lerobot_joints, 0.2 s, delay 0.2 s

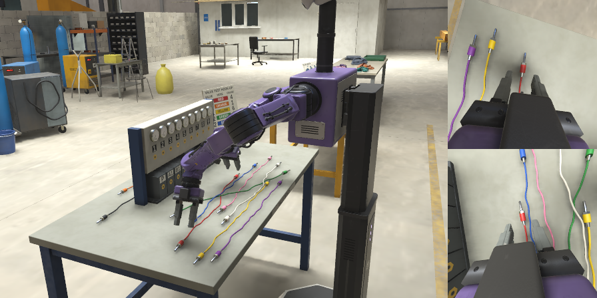R joints 74 4 75 74 26 122 -62, 473 -51 73, 4 -50 -87, -100 -7 -1, 42. L joints 88 83 56 110 25 94 -69, 363 517 72, -8 50 -86, 99 16 0, 42. Torso joints 844. Base. Camera -368 1524 729, 47 -83 -30, -87 -49 -2
{"right_j1.pos": 74.1, "right_j2.pos": 4.2, "right_j3.pos": 74.7, "right_j4.pos": 73.7, "right_j5.pos": 26.0, "right_j6.pos": 122.0, "right_j7.pos": -61.5, "right_grip.pos": 45, "left_j1.pos": 88.4, "left_j2.pos": 83.2, "left_j3.pos": 56.0, "left_j4.pos": 109.9, "left_j5.pos": 24.9, "left_j6.pos": 93.9, "left_j7.pos": -68.8, "left_grip.pos": 45, "t1.pos": 843.6, "forward.pos": 0.0, "left.pos": 0.0, "turn_left.pos": 0.0}

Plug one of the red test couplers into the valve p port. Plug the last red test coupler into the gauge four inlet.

{"right_j1.pos": 72.4, "right_j2.pos": -0.3, "right_j3.pos": 68.7, "right_j4.pos": 65.4, "right_j5.pos": 24.5, "right_j6.pos": 122.1, "right_j7.pos": -64.5, "right_grip.pos": 33, "left_j1.pos": 82.4, "left_j2.pos": 77.2, "left_j3.pos": 55.3, "left_j4.pos": 104.0, "left_j5.pos": 20.0, "left_j6.pos": 93.7, "left_j7.pos": -63.2, "left_grip.pos": 35, "t1.pos": 842.7, "forward.pos": 0.1, "left.pos": 0.0, "turn_left.pos": 0.0}
